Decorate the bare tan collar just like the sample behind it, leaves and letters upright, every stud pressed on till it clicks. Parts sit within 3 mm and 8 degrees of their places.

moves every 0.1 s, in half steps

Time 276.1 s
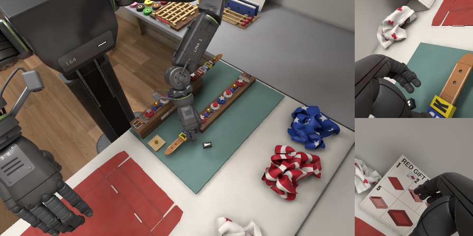C556 R448578273500600500566500425081t513490603i518589604m503589605r489590602l476588586e358546299 L493659341500600501470499596036t512486605i520436606m506436606r492466555l482467549e520577419

L515494497500546500500e503486515
L515494497500548500500e502486513
L515496497500548500500e500482504
L514496496499548502500e497474494
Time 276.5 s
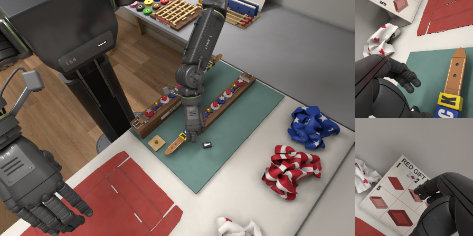C556 R448578273500600500566500425081t513490603i518589604m503589605r489590602l476588586e358546299 L496658340500600501498499600036t512486605i520436606m506436606r492466555l482467550e521575422

L513496498499546502500e491462479
L514496496498546499500e486454467
L516496495498546499500e491478475
L517496493498546499500e503522499
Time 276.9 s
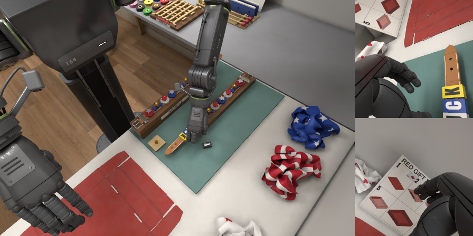C556 R448578273500600500566500425081t513490603i518589604m503589605r489590602l476588586e358546299 L498658339500600501525499597036t512486605i520436606m506436606r492466555l482467550e519569418

L514498494498546499500
L513498498500548500500
L514498499499548502500
L513500498499548502500
